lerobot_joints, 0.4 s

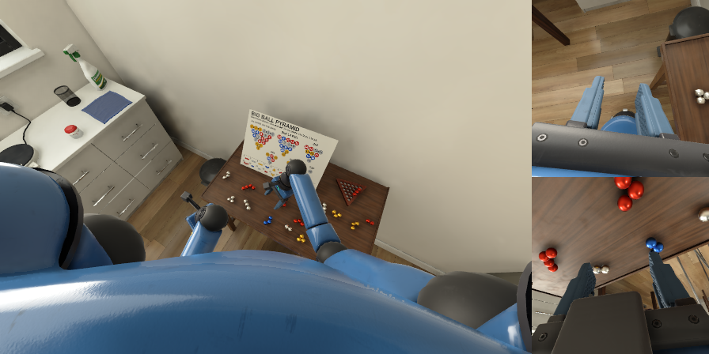R joints -24 11 82 23 -97 75, 418 28 86, -22 33 -92, -76 -65 -5, 69. L joints -15 -33 136 -37 -98 -124, 268 304 191, 19 57 -80, 77 -59 -25, 40. Torso joints 796. Base. Head 9 62. Camera 94 10 903, 47 7 -88, 15 -99 0
{"right_j1.pos": -23.6, "right_j2.pos": 10.7, "right_j3.pos": 82.3, "right_j4.pos": 23.3, "right_j5.pos": -96.9, "right_j6.pos": 74.7, "right_grip.pos": 73, "left_j1.pos": -15.0, "left_j2.pos": -32.9, "left_j3.pos": 135.5, "left_j4.pos": -37.4, "left_j5.pos": -98.3, "left_j6.pos": -124.3, "left_grip.pos": 43, "t1.pos": 796.3, "forward.pos": 0.0, "left.pos": 0.0, "turn_left.pos": 0.0, "pan.pos": 8.6, "tilt.pos": 61.8}

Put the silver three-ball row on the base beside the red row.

{"right_j1.pos": -34.5, "right_j2.pos": 17.9, "right_j3.pos": 68.1, "right_j4.pos": 24.6, "right_j5.pos": -85.8, "right_j6.pos": 87.1, "right_grip.pos": 73, "left_j1.pos": -15.1, "left_j2.pos": -32.9, "left_j3.pos": 135.6, "left_j4.pos": -37.4, "left_j5.pos": -98.3, "left_j6.pos": -124.2, "left_grip.pos": 43, "t1.pos": 796.2, "forward.pos": 0.0, "left.pos": 0.0, "turn_left.pos": 0.0, "pan.pos": 8.6, "tilt.pos": 61.8}
